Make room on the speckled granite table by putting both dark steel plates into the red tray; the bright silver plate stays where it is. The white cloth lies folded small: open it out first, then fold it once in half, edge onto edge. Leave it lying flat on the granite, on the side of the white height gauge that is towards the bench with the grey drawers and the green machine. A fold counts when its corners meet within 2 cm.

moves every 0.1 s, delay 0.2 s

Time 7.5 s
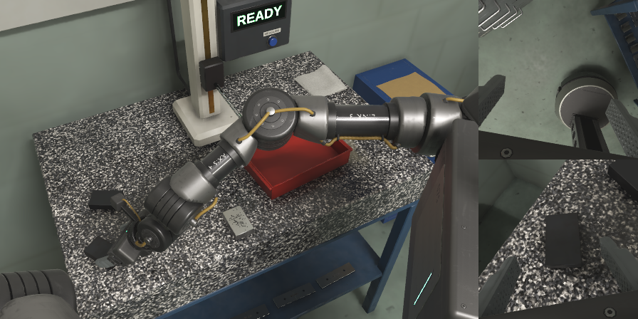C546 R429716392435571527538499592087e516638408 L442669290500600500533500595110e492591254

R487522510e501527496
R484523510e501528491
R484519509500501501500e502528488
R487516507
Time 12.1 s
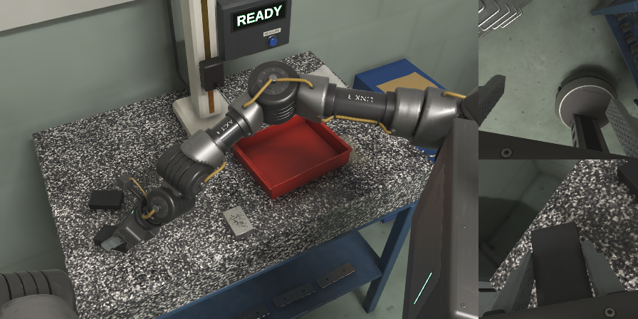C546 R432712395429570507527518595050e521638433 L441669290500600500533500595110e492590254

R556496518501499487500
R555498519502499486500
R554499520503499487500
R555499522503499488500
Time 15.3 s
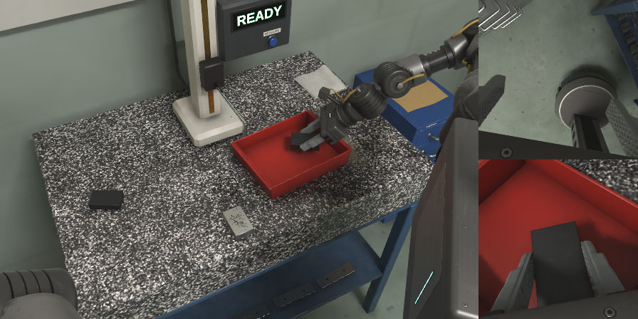C546 R546723482430571508511500599050e650647489 L442669290500600500533500595110e492590254

hold
hold
R500499499
hold
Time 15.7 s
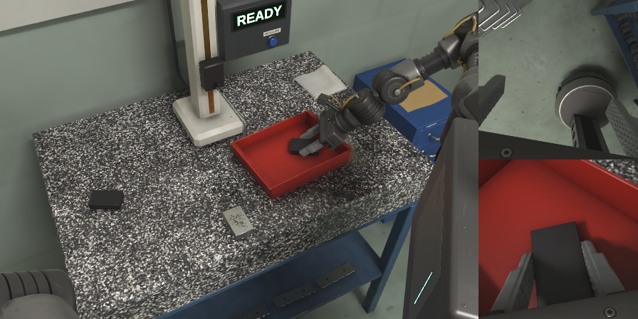C546 R546728482431572508511500599050e647645490 L442669290500600500533500595110e492590254

R500498500500500500500
hold
hold
R501498499500500501500
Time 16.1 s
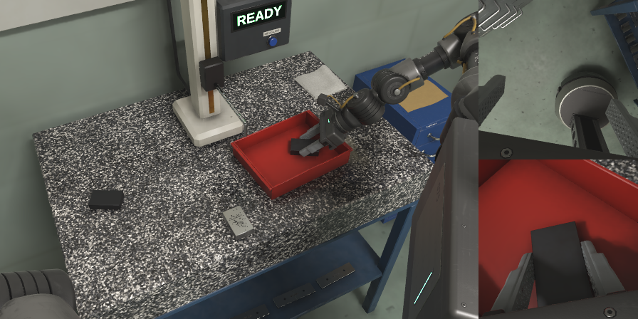C546 R546728482431572507511500599050e647645490 L442669290500600500533500595110e492590254

R500499499500500501520
hold
hold
hold
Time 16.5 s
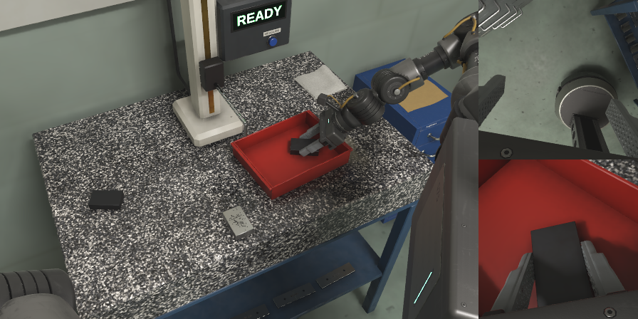C546 R546728482431572508511500599050e647645490 L442669290500600500533500595110e492590254

R501501500
hold
hold
R502488499
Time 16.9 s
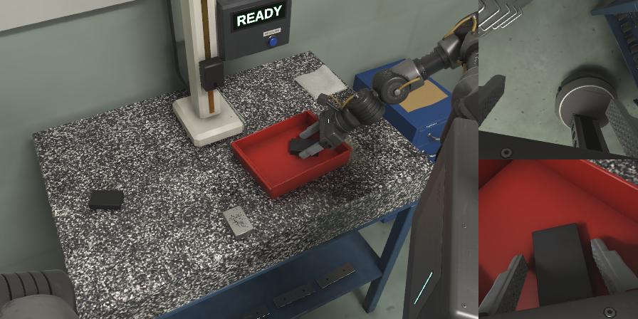C546 R546728482430571508511500599070e647645490 L442669290500600500533500595110e492590254

R502475499
R501461496
R500456492
R497465487500499494500
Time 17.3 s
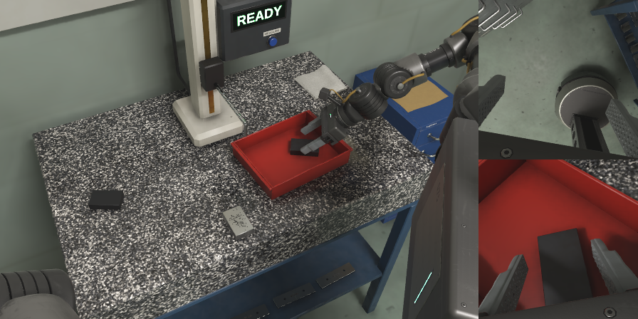C546 R547722482430571508511500599070e651645489 L442669290500600500533500595110e492590254

R493481482501499487500
R489493479501500483500
R488500476501500482500
R487503474501500482500
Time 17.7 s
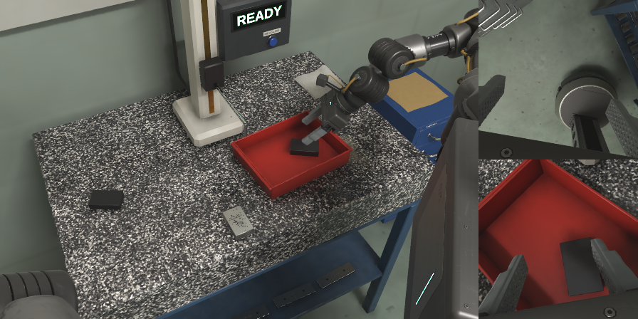C546 R545709475439579507510498600070e648643490 L442669290500600500532500595110e492590254

R487504472502500481500
R487504472502500481500e408481502
R486503471502500481500e411473494
R485502470502500483500e417468485
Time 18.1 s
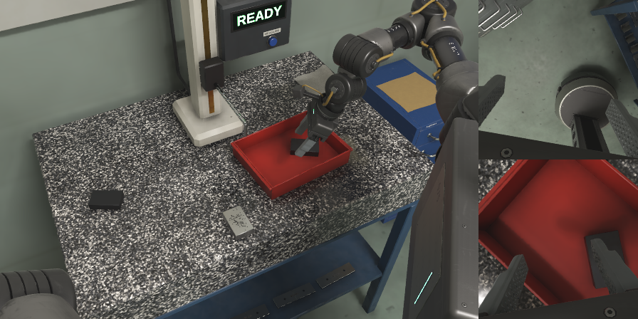C546 R540710465461592509509494599070e617639497 L442669290500600500533500595110e492590254

R484502467501499485500e424468478
R480501461e434467473
R475500457498498499500e444469469
R471499455498497502500e449478469
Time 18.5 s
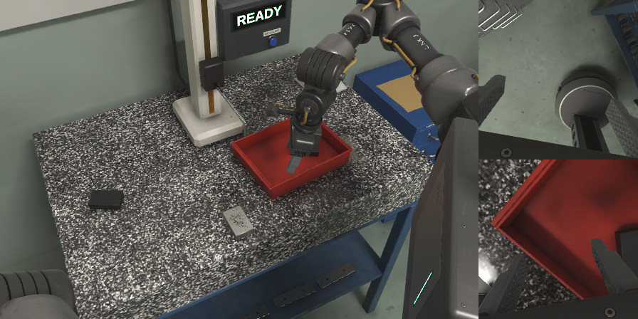C546 R533711452482598510507491599070e582627492 L441669290500600500533500595110e492590254

R469499456498497503500e454490470
R464500459497498503500e459497471
R460500464497498504500
R455499469498498507500
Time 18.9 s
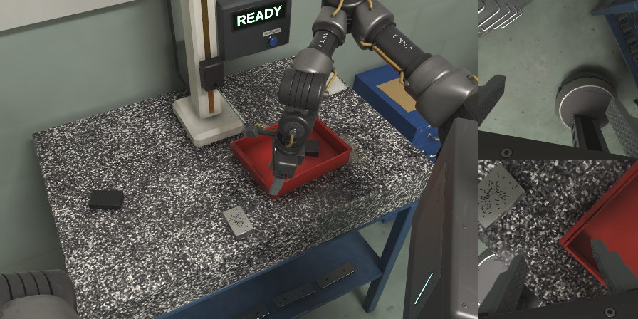C546 R521711433479598507503493600070e560618479 L442669290500600500533500595110e492590254

R452499473499498511500
R449499476499498512500
R448498478499498512500
R447498481499499512500
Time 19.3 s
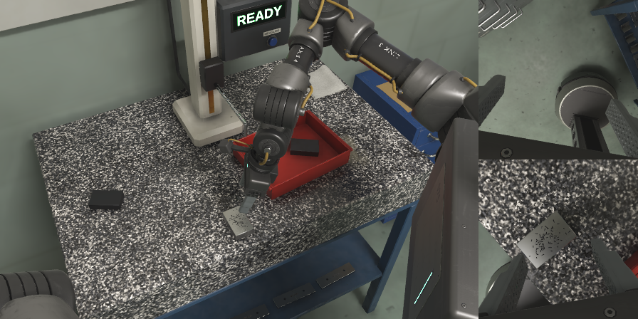C546 R501711420469595504501496600070e546619468 L442669290500600500533500595110e492590254

R446498483499499512500
R445499488500498512500
R445499493500498512503
R444499500499498512500
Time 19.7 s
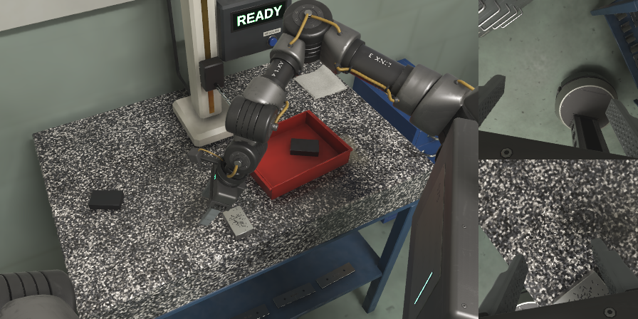C546 R479711412454589503500497600070e538623461 L442669290500600500533500595110e492590254

R446501506499498512506
R448502515499498510500
R451503523499498509504
R454504531499498508500e501515503
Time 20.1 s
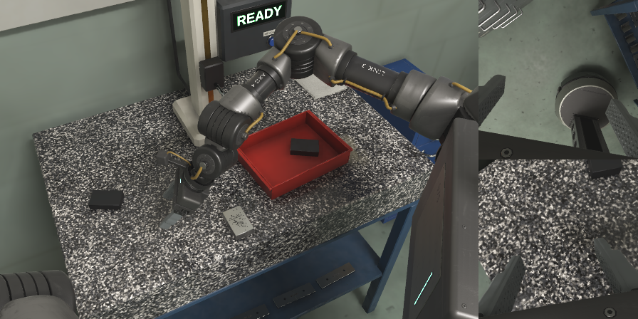C546 R458711411442582501498498600076e534631456 L442669290500600500533500595110e492590254

R459506536499498507504e500513502
R460505538499498507500
R463505537499498507500
R469504531499499506500
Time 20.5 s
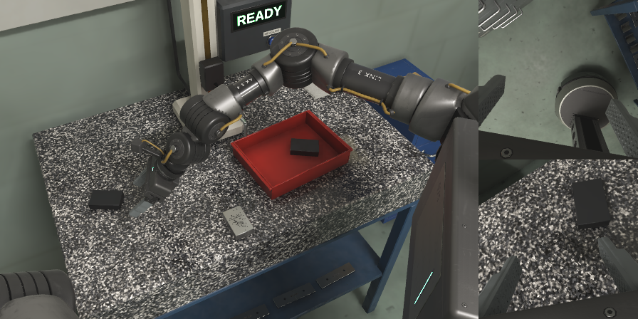C546 R438713423434575497495499600084e533637456 L442669290500600500533500595110e492590254

R479503523500499504500
R489501513500500503500
R498500505500500502503
hold
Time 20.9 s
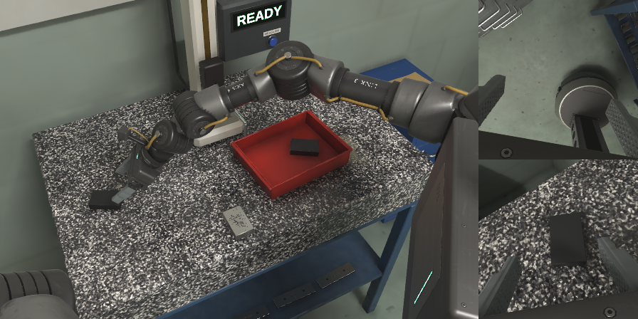C546 R425715435429570495493500600084e531643454 L442669290500600500533500595110e492590254

hold
hold
hold
hold
hold
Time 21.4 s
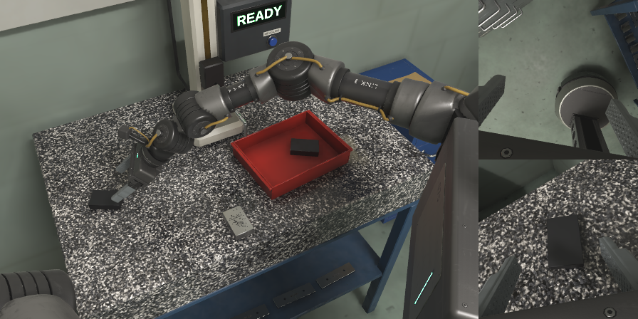C546 R425715436428569495493500600087e531644454 L442669290500600500533500595110e492590254

R495508501500503499500
R489517501500506499500
R484524500500508500500
R481526500501507500500
R482523500501504500500
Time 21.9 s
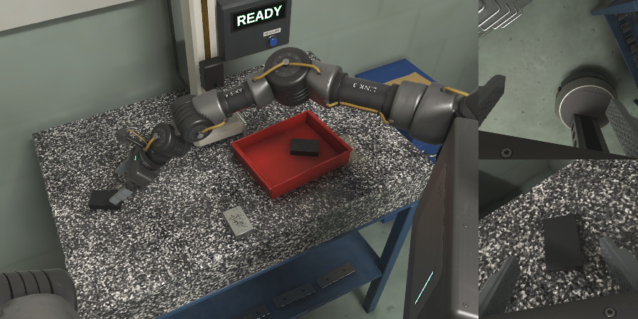C546 R423717436428570497496500600087e529647450 L442669290500600500533500595110e492590254

R485518500
R489512501
R493508500
R496504501
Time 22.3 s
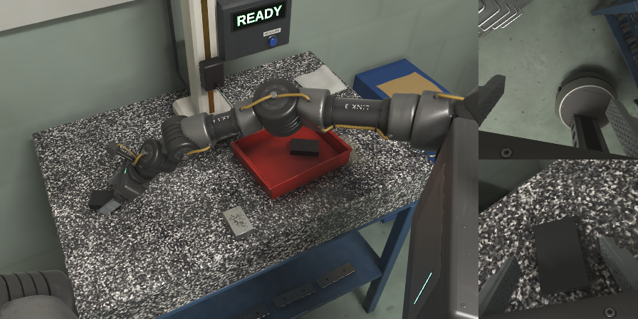C546 R415728436428570503503500600087e524657436 L441669290500600500533500595110e492590254

hold
R500500500
R501500500500500500460
R501500500500500500460
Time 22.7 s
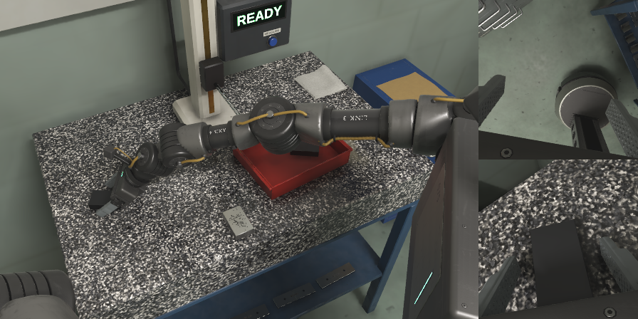C546 R413730437428570503503500600087e522661429 L442669290500600500533500595110e492590254

R500500500500500500460
R500500500500500500460
R500500500500500500460
R500499500500500500460
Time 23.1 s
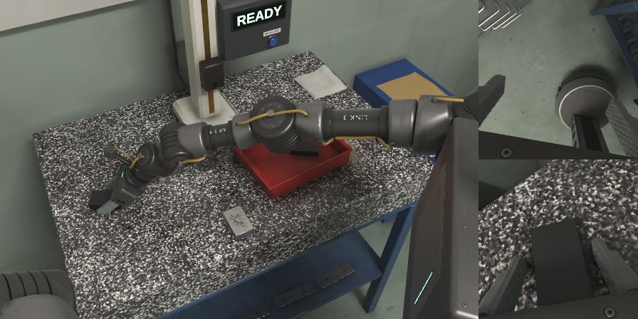C546 R413730437428570503503499600064e522661430 L442669290500600500533500595110e492590254

R500500500500500500490
R500500500500500500490
R500500500500500500490
hold
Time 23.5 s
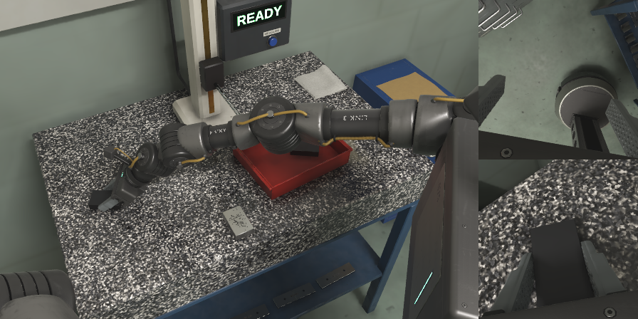C546 R413730437428570503503500600050e522661429 L442669290500600500533500595110e492590254

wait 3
R501487498
R503474494499501500500
R511461487499500500500
R523459476500499499500
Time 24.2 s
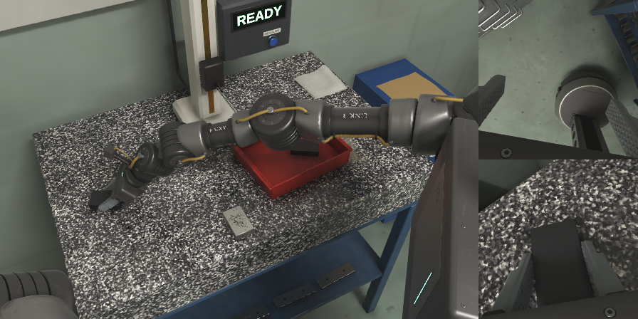C546 R413728436429570503504500600050e522660431 L441669290500600500533500595110e492590254

R533466467500499498500
R539479461499498497500
R540488461499498497500e508479516
R541489462500498497500
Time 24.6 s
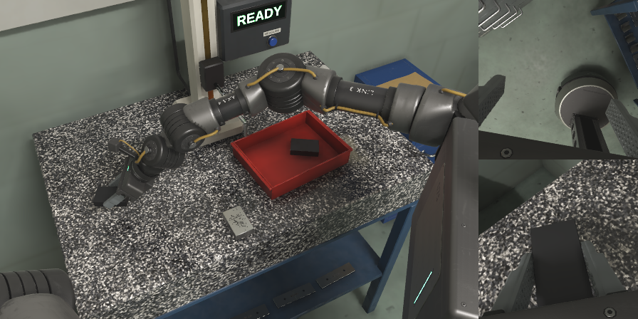C546 R422715427430571503504500600050e526645445 L442669290500600500533500595110e492590254

R546491467500498496500
R550491473500498495500
R555492483500499493500
R557495492501499491500
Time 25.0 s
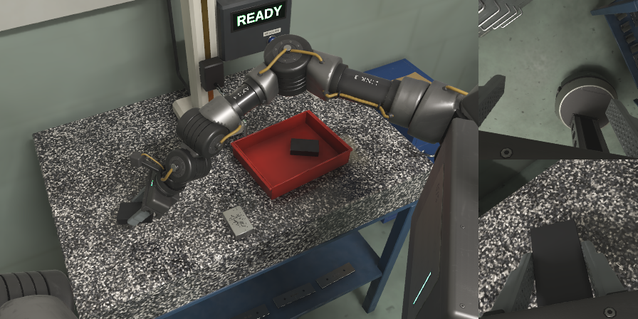C546 R442712410435576500501500600050e529638451 L441669290500600500533500595110e492590254

R557497501501499489500e510483513
R558498508502499487500e512481514
R557498515502500488500e514484516
R557499519502500489500e517487519
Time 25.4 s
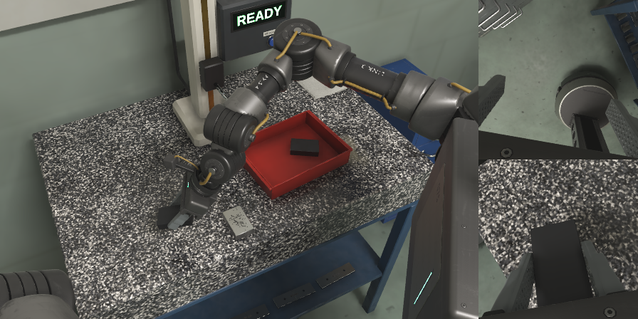C546 R466710408446584500499499600050e533632456 L441669290500600500533500595110e492590254

R557500520502500488500e519488521
R557499521502500488500e519488519
R556499523502500487500e521489520
R554499525502499487500e522491519
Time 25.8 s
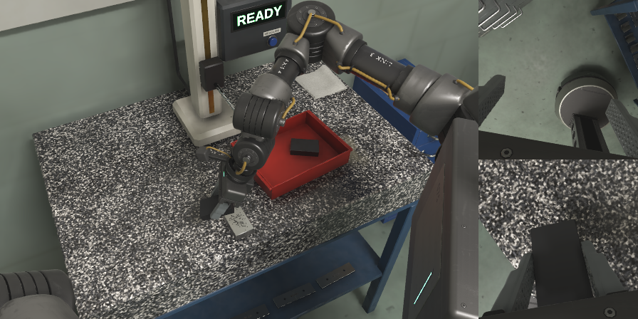C546 R490711416461592503498496600050e540626464 L442669290500600500533500595110e492590254

R551500529503499489500e525486520
R546499535503499492500e531483522
R536498543503499495500e537490525
R526498549504498498500e543500530
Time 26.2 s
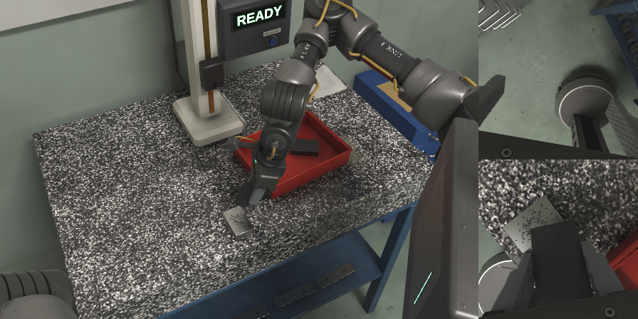C546 R512711427476597506496493600050e550621473 L441669290500600500533500595110e492590254

R516499547503498503500e547508531
R509500540500497508500e551514529
R505499531497497513500e558521528
R503498525495497516500
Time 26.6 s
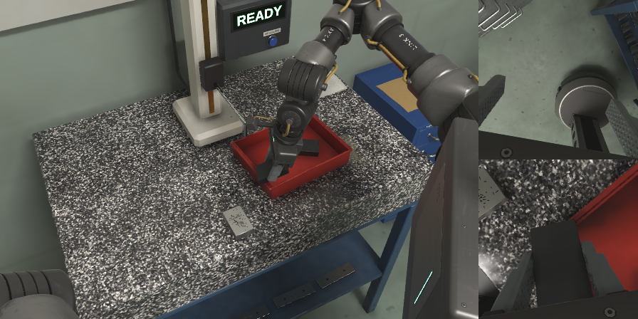C546 R521711446475596509493489599050e567621485 L442669290500600500533500595110e492590254

R502497520495498517500
R502497519494498518500
R502498518494497519500
R502499518494497519500
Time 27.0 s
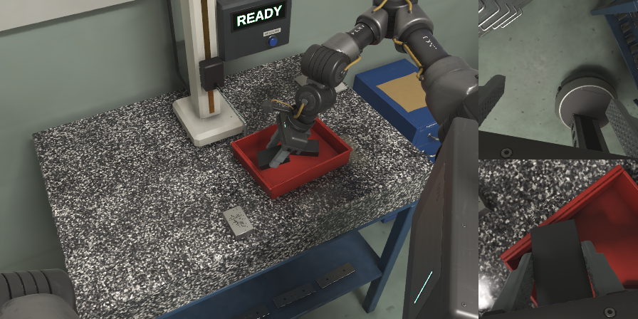C546 R522711456454589501491494599050e593631495 L442669290500600500533500595110e492590254

R502500516495498518500
R502505515495498516500
R503521513497499510500
R504535510
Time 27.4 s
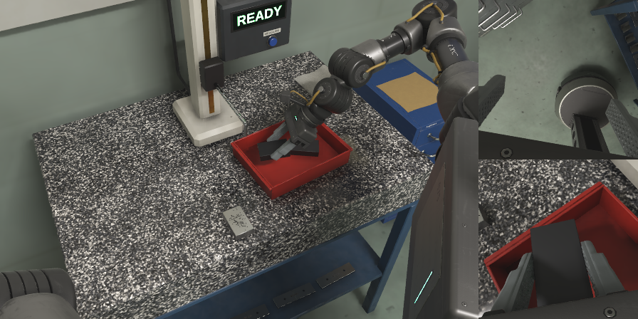C546 R523713464433574493488499599050e620641497 L442669290500600500533500595110e492590254

R503533504
R502523501
R501512499
R501507498
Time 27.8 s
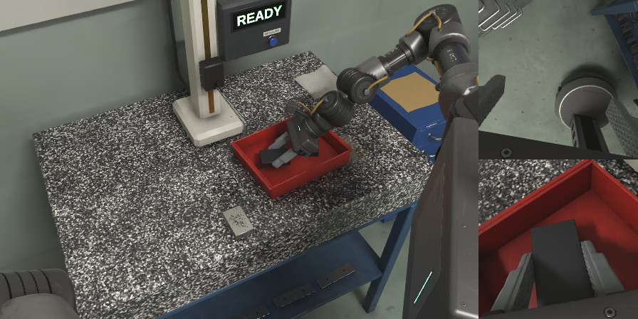C546 R524724468429570491487500599050e625645496 L442669290500600500533500595110e492590254

hold
hold
hold
R501498500500500501500
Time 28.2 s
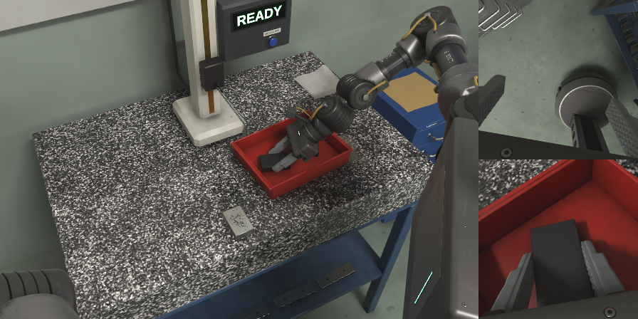C546 R524729467429570491487500599050e623647497 L442669290500600500533500595110e492590254

hold
R501500499
R500502499500500500520
hold
hold
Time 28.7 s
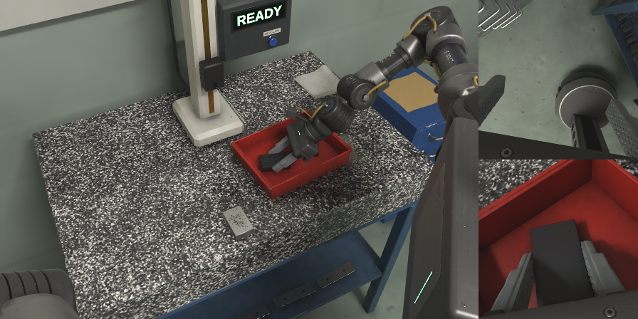C546 R524729467429569491487500599050e623647497 L442669290500600500533500595110e492590254

R500501500
hold
hold
hold
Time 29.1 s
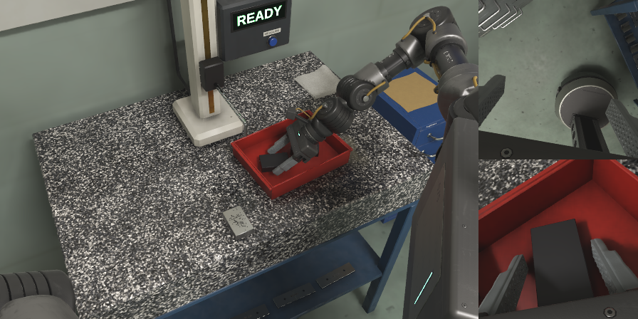C546 R524729467429570491487500599070e623647497 L442669290500600500533500595110e492590254

R502488500
R503474501
R505459504
R508453508500501499500
R512461516499506497500
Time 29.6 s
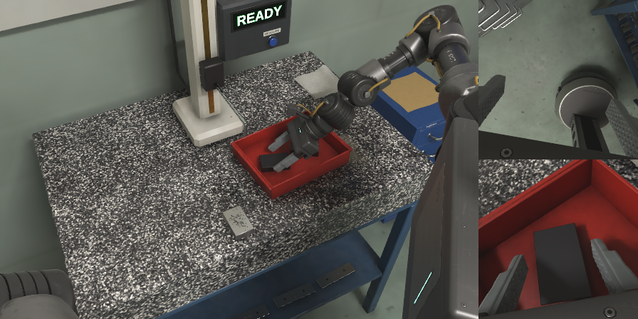C546 R525724467429570491487500599070e626646496 L442669290500600500533500595110e492590254

R514476524497512496500
R516490531496516494500
R518498536497517494500
R520501539497517494500
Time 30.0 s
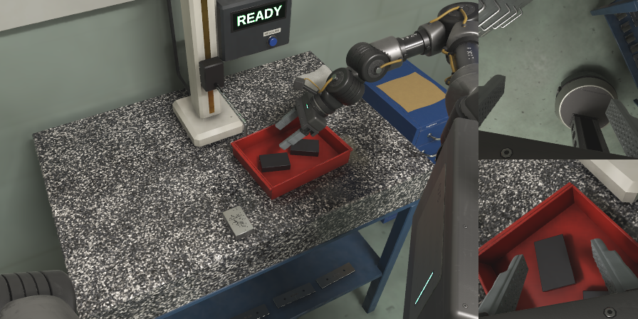C546 R530709474430571496496502600070e636642494 L442669290500600500533500595110e492590254

R520501540497518494500
R520501539496518493500e507502497
R520502539496518493500e505503498
R519502539497518494500
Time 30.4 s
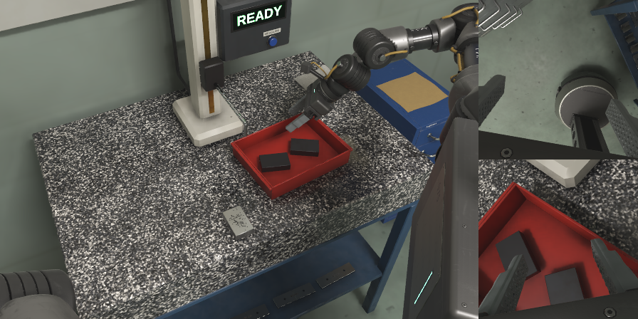C546 R538708490437577508521507597070e642642492 L442669290500600500533500595110e492590254

R519503539497517494500
R519505539497517493500
R519505541497518493496
R518506544497518494500
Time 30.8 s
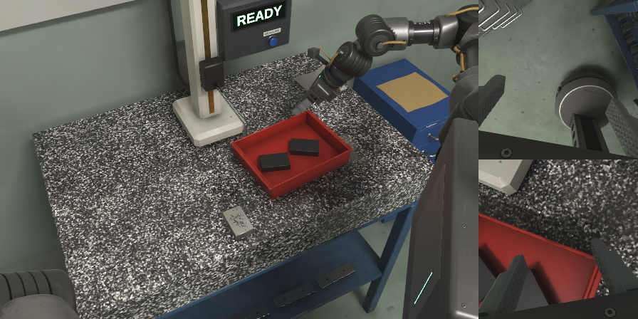C546 R546709506448583519546509588070e643643492 L442669290500600500533500595110e492590254

R518508546497518494493
R518510548497518493500
R517510547497517493500
R516510547497517494500
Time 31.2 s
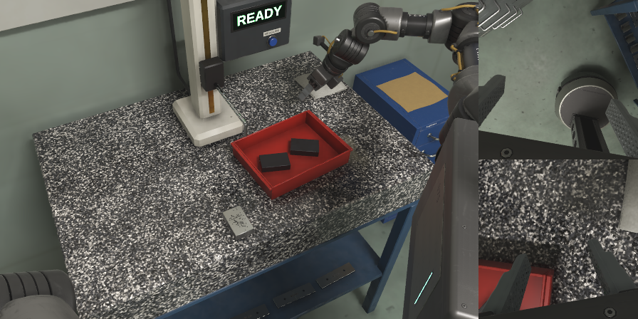C546 R553711522460588525566509575063e640642493 L442669290500600500533500595110e492590254

R515510545498517494496
R512508537498514495500
R508506526499510496500e479497504
R504503513500505498500e489497502
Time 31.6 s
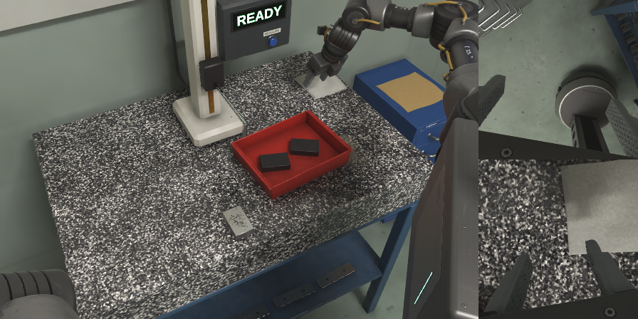C546 R561716544477593529585505553059e630641496 L442669290500600500533500595110e492590254

R501500504e497498501
hold
hold
R500509500
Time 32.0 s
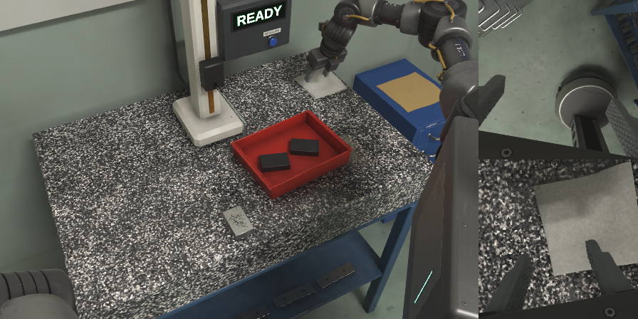C546 R564718551482594529589503545059e624640497 L442669290500600500533500595110e492590254

R500518500
R500524499500501499500
R501524499
R501519499
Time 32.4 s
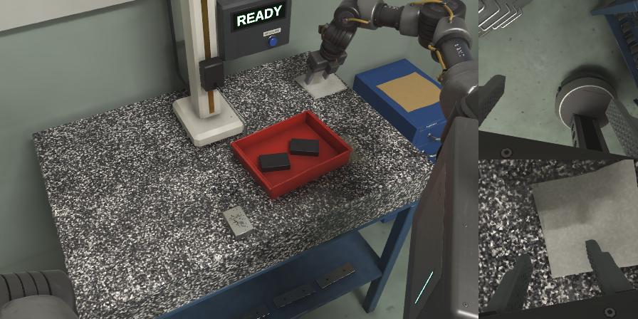C546 R564722551482594529589503545059e624641497 L442669290500600500533500595110e492590254

R500510500
R500505500
R500504500
hold
